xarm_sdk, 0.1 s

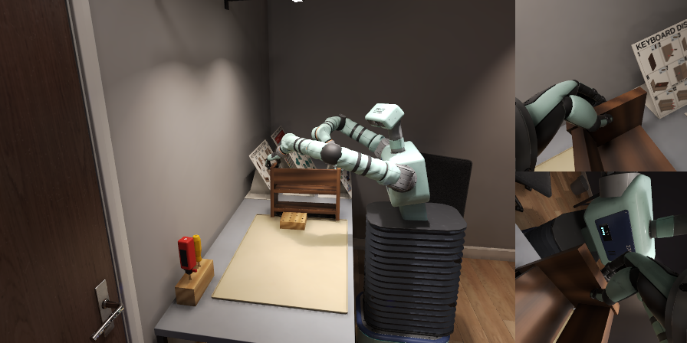R 344 -9 252, 0 43 -90, -100 -1 0, 12, tips 9 25 104, 17 49 106, 4 50 106. L 671 1 255, 1 -42 -91, -100 -1 0, 12, tips 13 -29 104, 20 -53 106, 4 -54 105. Base. Camera 344 1797 821, 21 -93 -31, -98 -21 -4
right.set_servo_cartesian([343.9, -8.5, 251.9, -180.0, 25.2, -89.5])
right.set_gripper_position(125)
right.move_thumb(8.8, 25.2, 104.2)
right.move_index(17.1, 49.3, 106.0)
right.move_middle(4.1, 50.0, 105.8)
left.set_servo_cartesian([671.2, 1.4, 255.1, -179.9, -25.1, -89.4])
left.set_gripper_position(126)
left.move_thumb(13.4, -29.3, 103.8)
left.move_index(19.9, -53.4, 105.7)
left.move_middle(4.0, -54.2, 105.4)
base.move(0.0, 0.0, 0.0)

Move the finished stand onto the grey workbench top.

right.set_servo_cartesian([345.1, -6.7, 248.0, -179.9, 25.2, -89.5])
right.set_gripper_position(2)
right.move_thumb(16.2, 54.2, 92.2)
right.move_index(16.5, 30.4, 97.9)
right.move_middle(4.4, 39.0, 101.3)
left.set_servo_cartesian([671.1, 1.7, 247.5, -180.5, -24.9, -89.2])
left.set_gripper_position(3)
left.move_thumb(16.8, -54.2, 92.8)
left.move_index(16.7, -34.3, 98.3)
left.move_middle(4.1, -45.0, 102.2)
base.move(0.0, 0.1, 0.0)
